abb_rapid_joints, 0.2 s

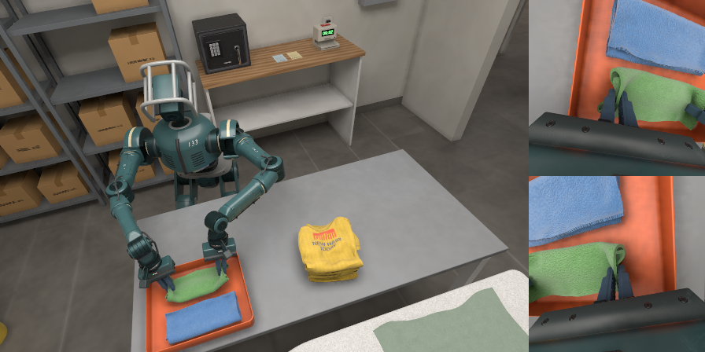R joints 91 -3 -90 33 -85 75 -163, 649 10 838, 17 21 -96, 32 -93 -15, 7. L joints 97 37 -98 81 -94 73 62, 602 193 854, 30 -6 -95, 26 -96 14, 8. Torso joints 256. Base. Camera 1164 435 1818, -73 -6 -68, 0 100 -9
T_ROB_R: MoveAbsJ [90.9,-2.9,-90.4,32.8,-84.6,75.4,-163.0], vmax, fine, tool0;
T_ROB_R: g_MoveTo 6.6;
T_ROB_L: MoveAbsJ [97.5,36.8,-97.9,81.0,-93.6,72.6,61.6], vmax, fine, tool0;
T_ROB_L: g_MoveTo 8.1;
Set_torso [255.9];
Set_base [0.0,0.0,0.0];

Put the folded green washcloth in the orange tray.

T_ROB_R: MoveAbsJ [89.7,-2.3,-90.8,33.7,-85.1,74.1,-162.8], vmax, fine, tool0;
T_ROB_R: g_MoveTo 5.2;
T_ROB_L: MoveAbsJ [96.1,37.0,-98.4,81.4,-94.6,71.2,62.2], vmax, fine, tool0;
T_ROB_L: g_MoveTo 4.1;
